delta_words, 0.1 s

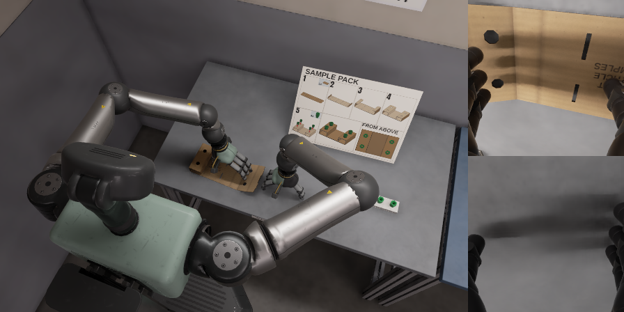R 114 1320 571, -1 100 -1, -91 0 42, 124, tips 0 -72 145, 23 70 147, 0 70 147, -23 70 146. L -81 1306 659, 20 98 -10, -88 22 41, 116, tips 0 68 145, 23 -66 147, 0 -66 147, -23 -65 147. Base. Camera 1348, -5 88 48, 100 5 0

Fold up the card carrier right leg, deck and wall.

R left 1 down 2 open 1t500500500i500500501m500500501r500500500 L down 3 near 1 close 1t500499500i500500500m500500500r500500500 B500500500
